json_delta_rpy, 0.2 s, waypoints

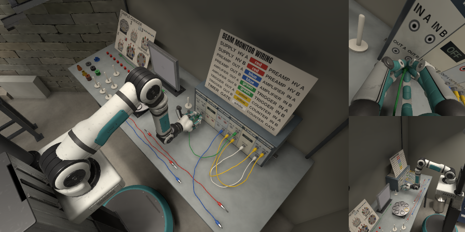R 686 19 73, 96 0 -29, -9 -95 -29, 12, tips 0 -15 146, 10 -4 148, 6 9 147, -9 13 147, -17 -5 148. Base. Camera 186 -435 1064, 34 46 -82, 74 -67 -7

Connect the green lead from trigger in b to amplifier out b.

{"arm": {"position": {"x": 0.3, "y": 0.1, "z": -0.1}, "grip": 0.00, "thumb": {"thumb_x": 0.0, "thumb_y": 14.7, "thumb_z": -7.5}, "index": {"index_x": -18.0, "index_y": 6.5, "index_z": -13.1}, "middle": {"middle_x": -10.6, "middle_y": -15.5, "middle_z": -12.6}, "ring": {"ring_x": 11.6, "ring_y": -15.6, "ring_z": -11.6}, "little": {"little_x": 20.1, "little_y": 6.6, "little_z": -12.6}}, "base": {"forward": -0.1, "left": 0.0, "turn_left": 0.0}}
